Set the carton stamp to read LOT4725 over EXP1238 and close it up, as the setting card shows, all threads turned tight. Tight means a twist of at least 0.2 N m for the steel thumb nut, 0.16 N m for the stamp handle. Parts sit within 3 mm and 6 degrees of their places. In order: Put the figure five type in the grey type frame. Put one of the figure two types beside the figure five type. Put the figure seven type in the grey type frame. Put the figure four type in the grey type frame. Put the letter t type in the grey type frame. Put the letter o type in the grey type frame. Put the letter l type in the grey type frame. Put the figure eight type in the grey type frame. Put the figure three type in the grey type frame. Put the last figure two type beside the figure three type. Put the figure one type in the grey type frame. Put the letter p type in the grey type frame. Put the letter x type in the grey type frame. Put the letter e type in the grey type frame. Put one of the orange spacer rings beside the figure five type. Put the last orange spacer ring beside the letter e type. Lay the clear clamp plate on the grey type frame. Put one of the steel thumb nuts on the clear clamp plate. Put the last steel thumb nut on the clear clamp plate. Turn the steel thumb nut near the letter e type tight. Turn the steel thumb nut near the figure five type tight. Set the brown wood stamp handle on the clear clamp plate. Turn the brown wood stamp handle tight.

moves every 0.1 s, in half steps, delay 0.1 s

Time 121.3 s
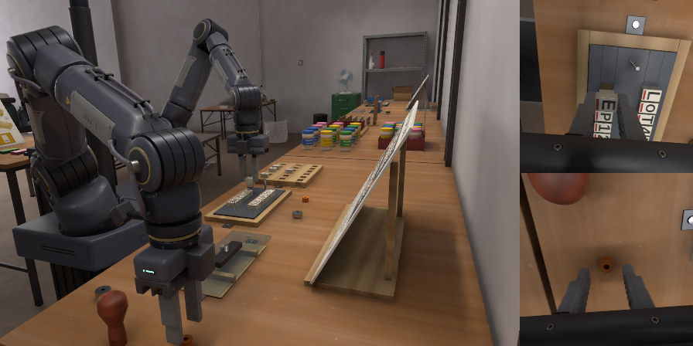C515 R471583360500600500537500593038e415494407 L489577514500600500592500462024e460475572

hold
hold
L500510502
L500522502
L498528502
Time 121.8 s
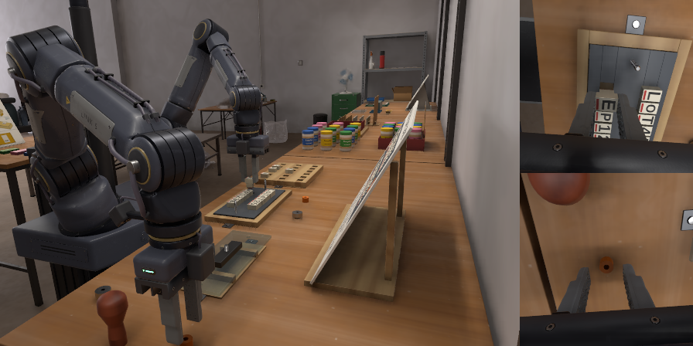C515 R470583361500600500537500593038e415494407 L489578514500600500592500461024e461475572

L498528502
L498524502
L498518500500502500512
L498510500
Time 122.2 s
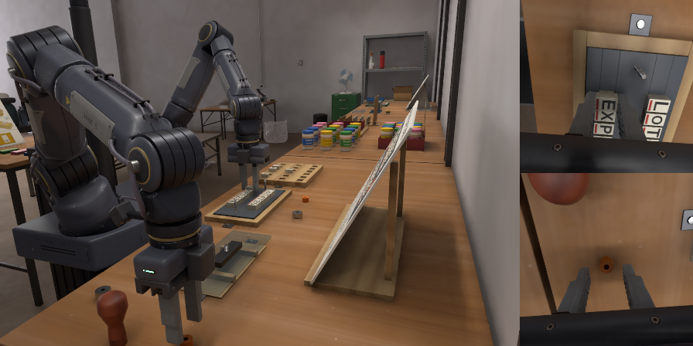C515 R470583360500600500537500593038e415494407 L489584514500600500592500461024e465477570

L498504500498500500500
hold
hold
L500500502
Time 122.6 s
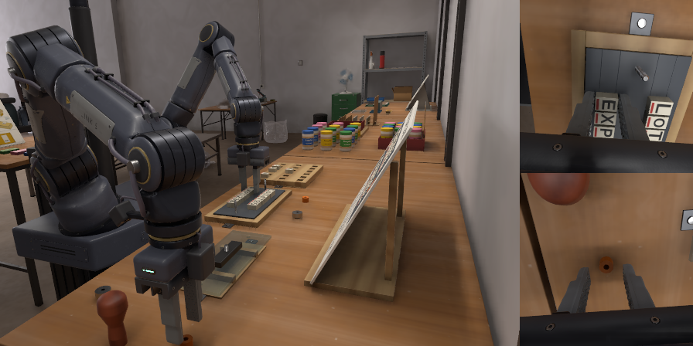C515 R470583361500600500537500593038e415494407 L489586514500600500592500461035e466477570

hold
hold
L498498502
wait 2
R498512502
R498528502
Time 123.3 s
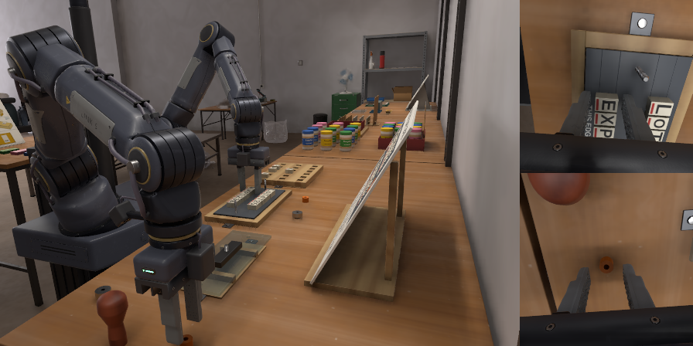C515 R470583360500600500537500593038e415494407 L489586514500600500592500461036e466477570

R498530502
R498520500
R498510502
hold
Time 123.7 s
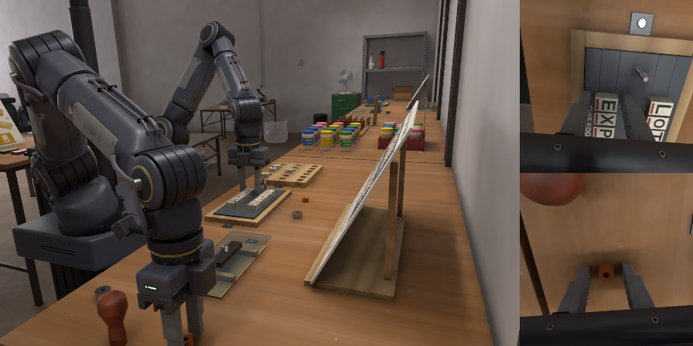C515 R470589361500600500537500593038e417496406 L489586514500600500592500461036e466477570

hold
R498498500500500500471
hold
hold
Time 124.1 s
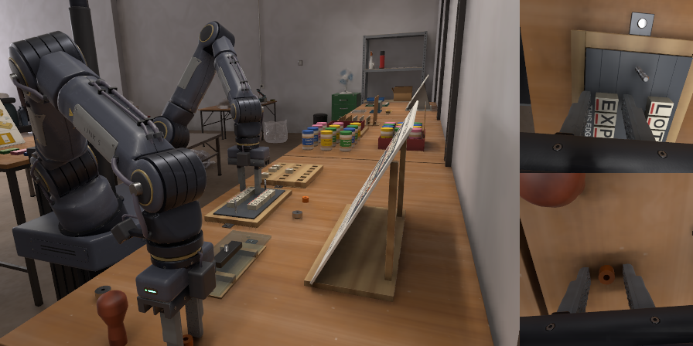C515 R470590360500600500537500593038e417496406 L489586514500600500592500461036e466477570

R500496502
hold
hold
hold
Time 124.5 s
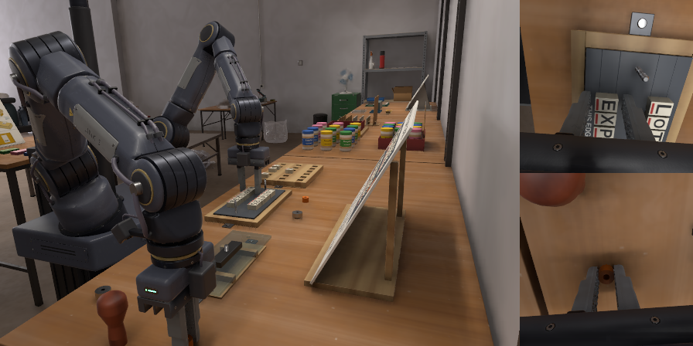C515 R470590361500600500537500593017e417496406 L489586514500600500592500461036e466477570

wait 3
R498474504 L500474502
R499450512 L501448506
R501448540 L506440520500500500500
R506460568 L513442535
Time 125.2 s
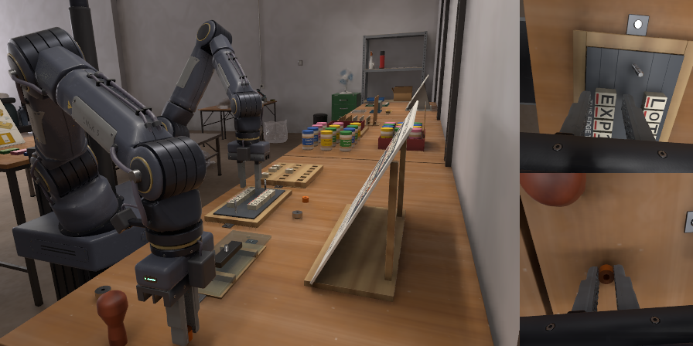C515 R470585361500600500537500593017e415494408 L489580514500600500592500461036e462475572

R507476588 L523450558
R509486602 L528454574
R507488606 L526464566
R507488608 L518474549
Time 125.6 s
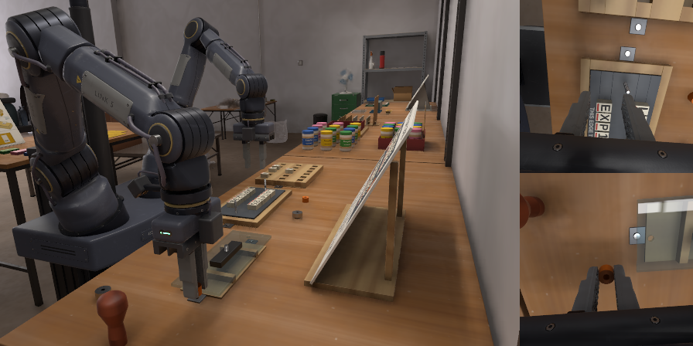C515 R472579379500600500537500593017e412485416 L494569526500600500592500461036e451472580

R507490606 L510486525
R509490604
R509490608
R507488606
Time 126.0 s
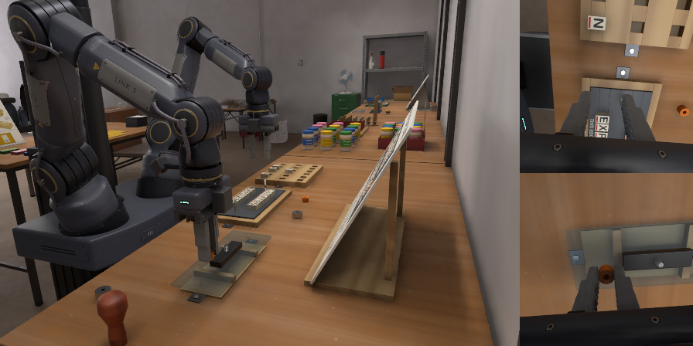C515 R474577403500600500537500593017e410479424 L497565532500600500592500461036e447471582

R507488606
R507488606
R507490606
R509490606
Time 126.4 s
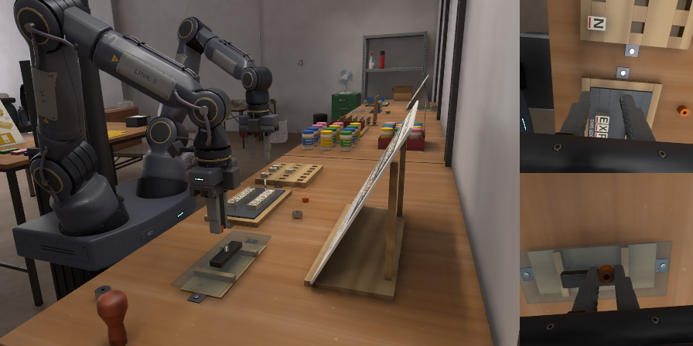C515 R476574426500600500537500593017e409475430 L497565532500600500592500461036e447471582

R509490608
R507488608e518498523
R507488604
R507490604
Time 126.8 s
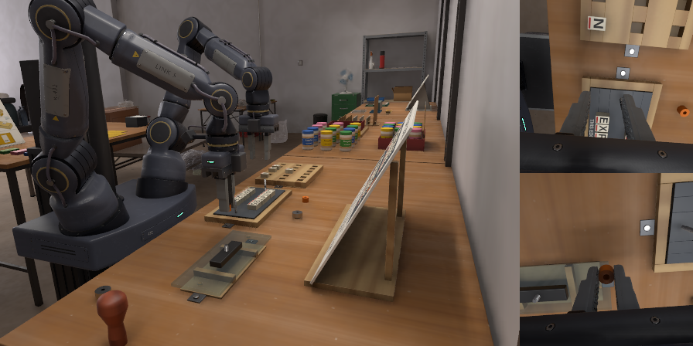C515 R479572449500600500537500593017e412474436 L497565532500600500592500461036e447471582

R509492602
R505494588
R503508562
R501520532
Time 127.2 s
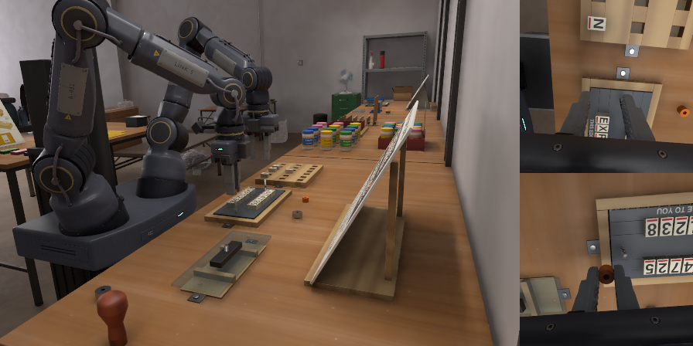C515 R481571471500600500537500593017e418474443 L497565532500600500592500461036e447471582

R499516512
hold
hold
hold
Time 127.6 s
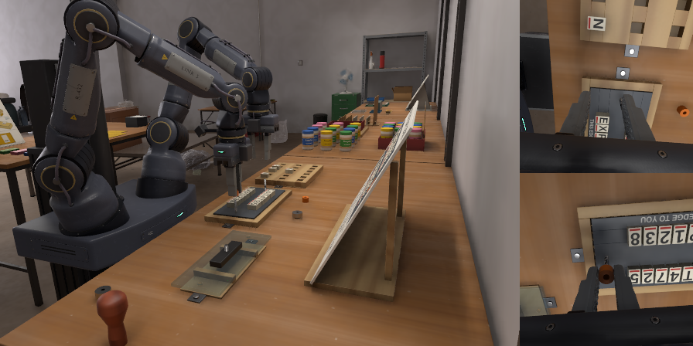C515 R481574475500600500537500593017e421474445 L497565532500600500592500461036e447471582

hold
hold
hold
L496498498
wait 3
R498508500
R498518502
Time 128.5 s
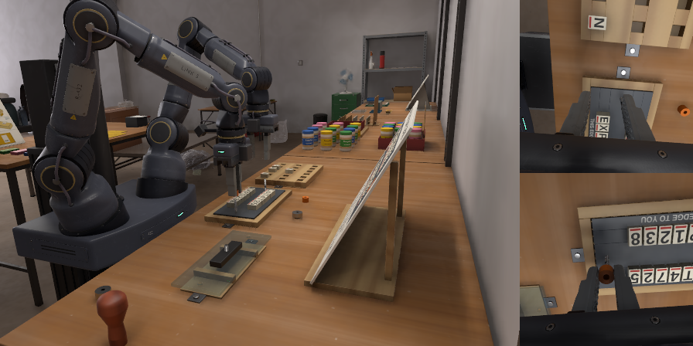C515 R481574475500600500537500593017e421474445 L497565532500600500592500461036e447471582

R498520502
R498518500
hold
hold
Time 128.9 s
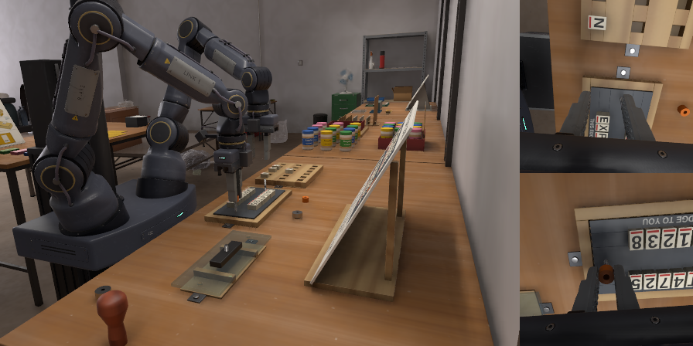C515 R481578475500600500537500593017e423475446 L497565532500600500592500461036e447471582

hold
hold
R500514500
R500530500
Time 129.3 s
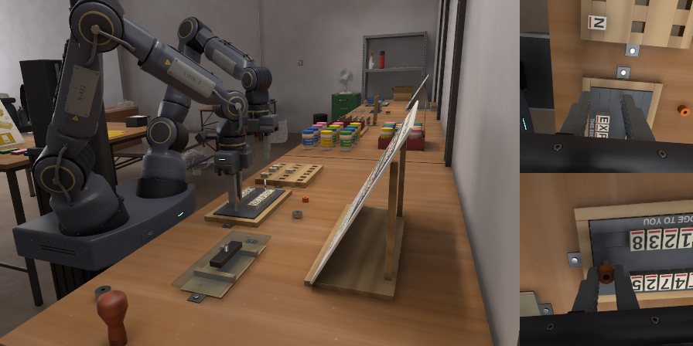C515 R481578475500600500537500593017e423475446 L497565532500600500592500461036e447471582

R498534498
R496528498500500500512
R498516500
hold
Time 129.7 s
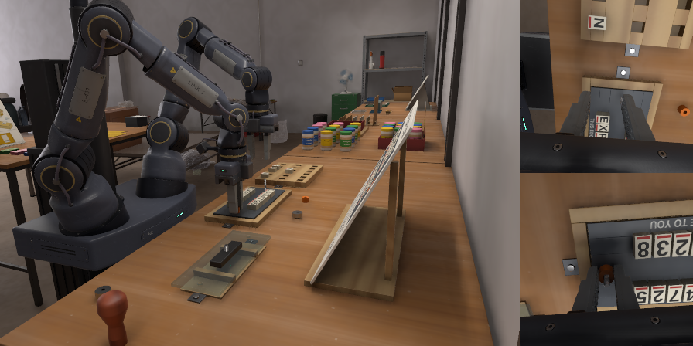C515 R481585475500600500537500593017e427477446 L497565532500600500592500461036e447471582

hold
hold
hold
hold
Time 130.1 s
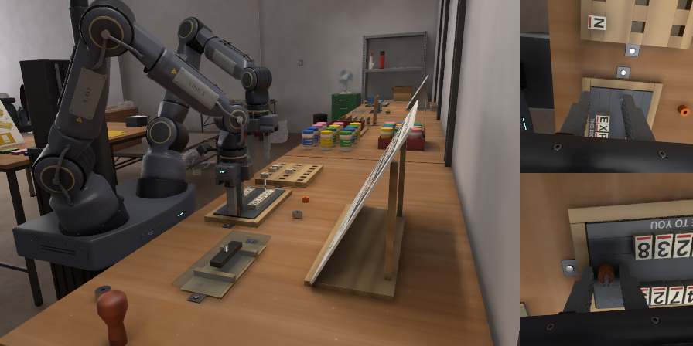C515 R481586475500600500537500593029e427478447 L497565532500600500592500461036e447471582

hold
R498474500 L519506482500500500503
R498448496500500500540 L541516460500498500500
R498440482500500500540 L557524443
R497448462500500500540 L569528434
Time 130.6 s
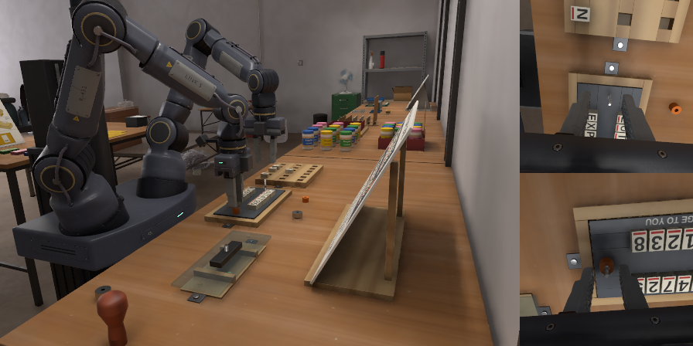C515 R481578474500600500537500593029e424476446 L503568526500600500592500462036e454473579

R496468434500500500540 L574530427500498498500
R497488412500500500540 L574530427
R495498398500502500540 L572532430500498498500
R495500396498502500540 L565532438500498500500
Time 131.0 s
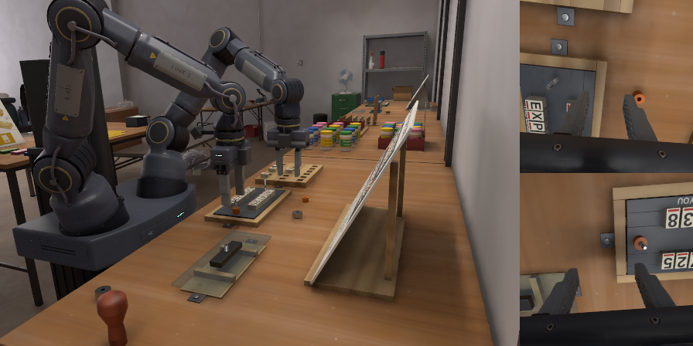C515 R481573459500600500537500593069e417474440 L519575511500600500593501463039e473482568

R496500400 L541536460
R496500400 L521538482500498498500
R496500400500502500500 L505522494
R496502402
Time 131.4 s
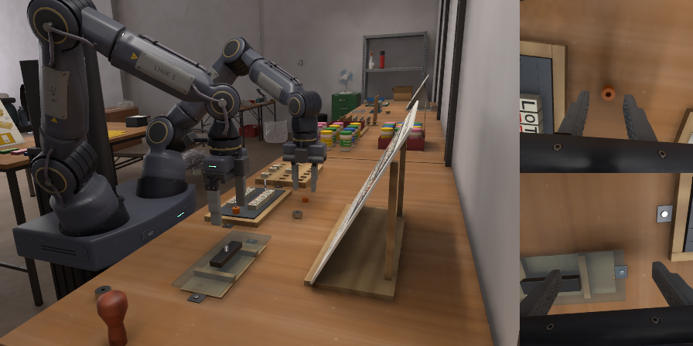C515 R480573436500600500538500593104e412475433 L527583503499600501593501464039e483490559

R498504406
R497508418
R497520444
R498528474
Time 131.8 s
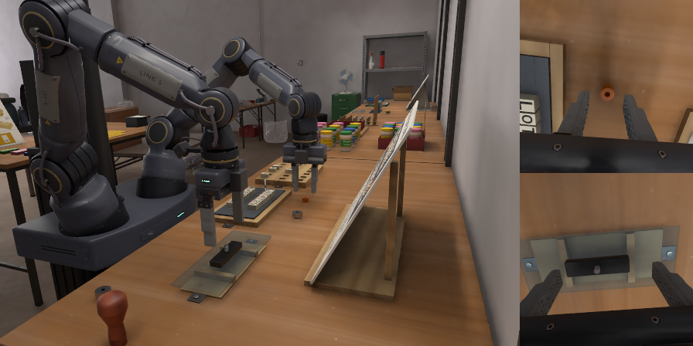C515 R480575417500600500539500592104e412477428 L527583503500600500593500464039e484490559

R499520492
hold
hold
hold
L500514500
